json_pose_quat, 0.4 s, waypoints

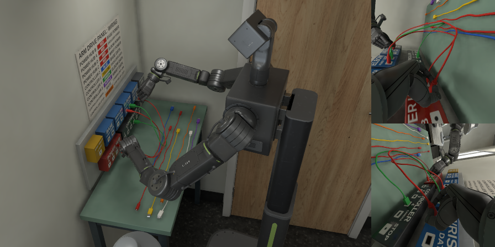R 655 -212 1045, 58 16 -80, -25 97 1, 3, tips 16 28 90, 15 49 92, 5 38 54, -9 36 48, -18 35 44. L 606 55 924, 56 3 -83, -8 100 -2, 3, tips 15 -27 90, 15 -49 92, 6 -38 54, -8 -35 48, -18 -35 44. Base. Camera -97 1036 1975, 30 -74 -60, -93 -37 0
{"right": {"position": [0.655, -0.212, 1.045], "rotation": [0.314, -0.117, 0.941, 0.046], "gripper": 0.003, "thumb": [0.016, 0.028, 0.090], "index": [0.015, 0.049, 0.092], "middle": [0.005, 0.038, 0.054], "ring": [-0.009, 0.036, 0.048], "little": [-0.018, 0.035, 0.044]}, "left": {"position": [0.606, 0.055, 0.924], "rotation": [0.295, -0.039, 0.955, 0.003], "gripper": 0.003, "thumb": [0.015, -0.027, 0.090], "index": [0.015, -0.049, 0.092], "middle": [0.006, -0.038, 0.054], "ring": [-0.008, -0.035, 0.048], "little": [-0.018, -0.035, 0.044]}, "base": [0.000, 0.000, 0.000]}

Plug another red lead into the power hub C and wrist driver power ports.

{"right": {"position": [0.656, -0.212, 1.043], "rotation": [0.263, -0.117, 0.957, 0.033], "gripper": 0.000, "thumb": [0.016, 0.031, 0.088], "index": [0.015, 0.045, 0.090]}, "left": {"position": [0.607, 0.056, 0.923], "rotation": [0.259, -0.042, 0.965, 0.010], "gripper": 0.000, "thumb": [0.016, -0.032, 0.089], "index": [0.016, -0.045, 0.090], "ring": [-0.009, -0.036, 0.048], "little": [-0.017, -0.035, 0.044]}}
